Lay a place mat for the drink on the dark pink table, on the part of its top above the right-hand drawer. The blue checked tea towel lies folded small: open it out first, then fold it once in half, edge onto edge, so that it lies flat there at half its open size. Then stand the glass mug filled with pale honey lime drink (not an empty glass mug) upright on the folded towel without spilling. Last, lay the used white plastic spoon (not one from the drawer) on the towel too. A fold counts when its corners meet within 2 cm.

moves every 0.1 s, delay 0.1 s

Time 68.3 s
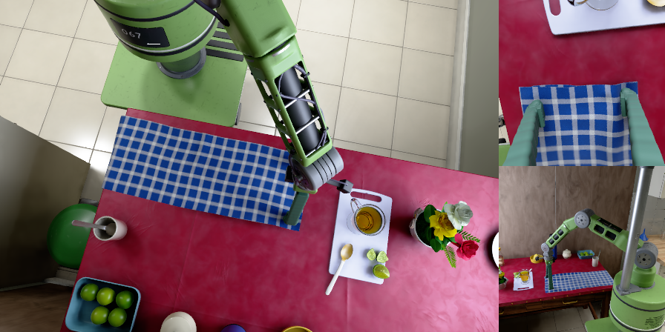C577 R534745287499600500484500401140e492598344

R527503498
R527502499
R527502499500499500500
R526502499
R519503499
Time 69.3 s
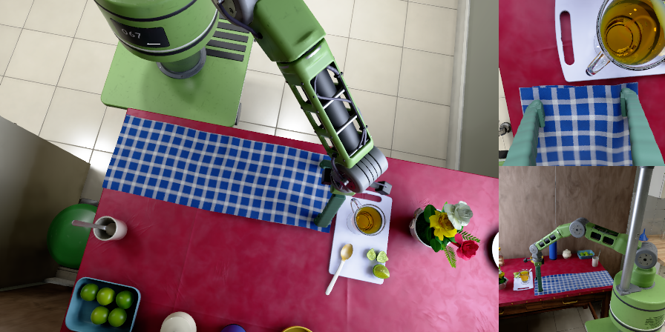C577 R554745286500600500485500401140e500610347

R498458499
R498451498
R501449496
R505452493
R509465491499506499500
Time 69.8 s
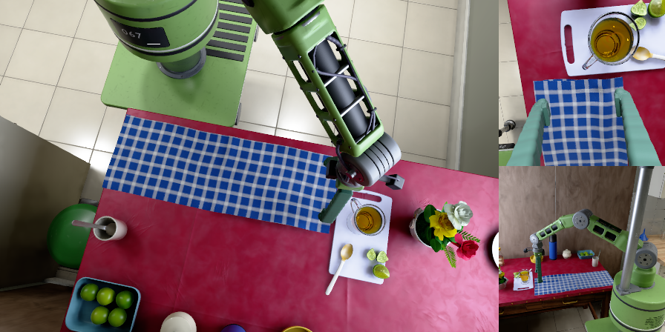C577 R553723285501600499485499401118e497595350

R510480491498512496500
R512488491497515494500
R513491489497516493500
R515494488496516493500
R516495487496516493500
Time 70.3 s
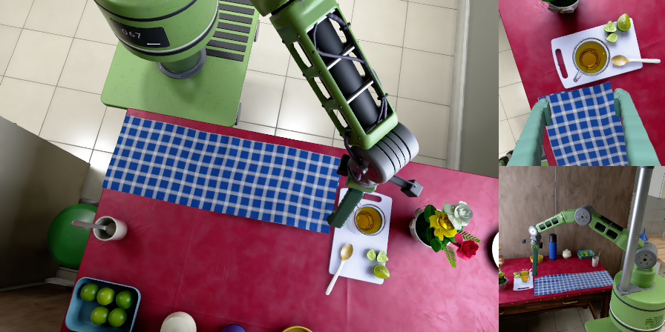C577 R559711280508600494464498407118e495590351

R517496488496516492500
R517497487496516492500
R517497486496516493500
R517497486496516493500
R513498489497513494500
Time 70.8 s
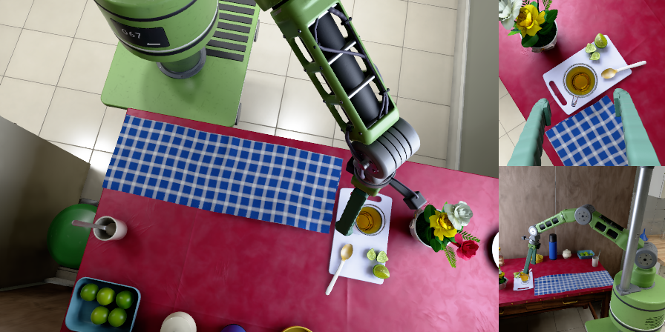C577 R568709273518597483437498422118e495589352

R509498492498509496500
R505499496498505498500
hold
R501499500
hold
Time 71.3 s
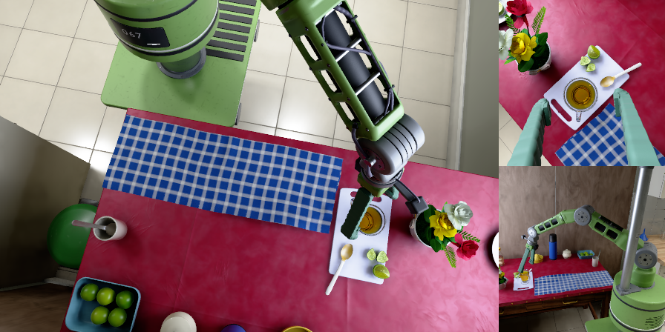C577 R573708269521595477426500433118e496589353

R501503500
R503513499
R505525497
R507530495
R507528494
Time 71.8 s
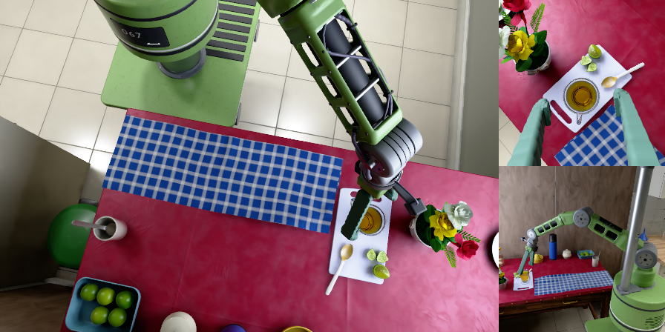C577 R574714268521595477426500433118e498594352

R506525494
R504522495
R502512497
R501503499
hold
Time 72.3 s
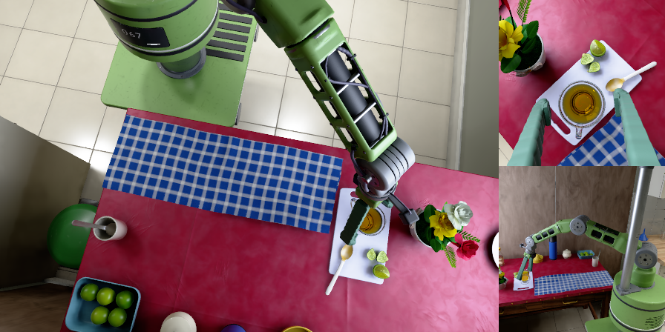C577 R576726266520595477426500433118e501605349

R500500500500499499460
R500500500500499499460
R500499500500500500460
hold
hold
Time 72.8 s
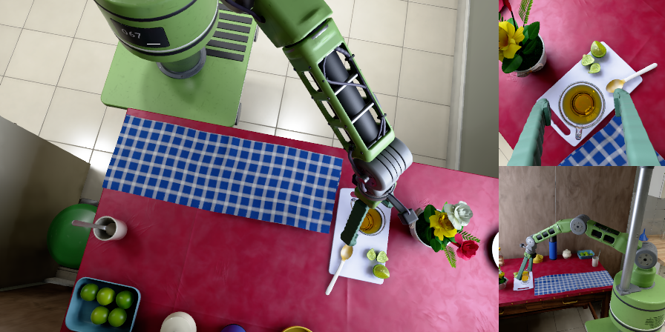C577 R577726266522595477427500432117e501605349

R500500500500500500460
R500500500500500500460
R500500500500500500461
hold
hold
